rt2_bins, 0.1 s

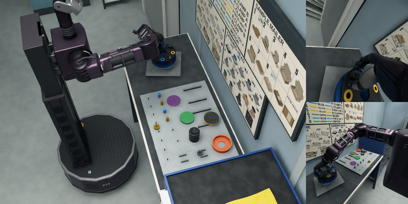R 491 133 118, 0 0 -100, 82 57 0, 35, tips 12 16 105, 20 63 106, 6 63 105, -8 34 55, -18 33 50. Base. Camera 129 -1400 1577, 12 61 -78, 96 -28 -7

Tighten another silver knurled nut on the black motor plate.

0 128 127 128 128 128 158 145 128 128 128 128 128 128 128 128 128 128 128 128 128 128 128 128 128 128
